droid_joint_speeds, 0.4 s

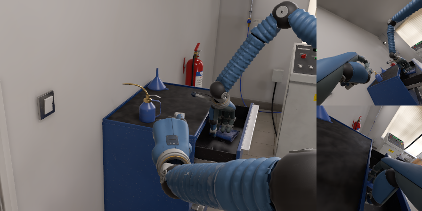R joints 121 26 6 94 97 56 -30, 638 -598 64, 4 -3 -100, -18 -98 3, 56, tips 26 38 198, 38 119 201, 6 119 200, -24 120 194. L joints 107 49 47 105 -114 31 23, 687 67 292, 32 -70 -64, -27 58 -77, 0, tips 56 -124 151, 50 -175 193, 10 -64 104, -18 -60 95. Torso joints 333. Camera 411 1042 840, 30 -88 -37, -94 -33 4

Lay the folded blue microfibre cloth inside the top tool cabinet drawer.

[0.00, 0.00, 0.00, 0.00, 0.00, 0.00, 0.00, 0.68, 0.000, 0.000, 0.000, 0.000, -0.008, 0.003, 0.000, -0.007, 0.003, 0.000, -0.010, 0.002, 0.00, 0.00, 0.00, 0.00, 0.00, 0.00, 0.00, 1.00, 0.000, 0.000, 0.000, 0.000, 0.000, 0.000, 0.000, 0.000, 0.000, 0.000, 0.000, 0.000, 0.000]
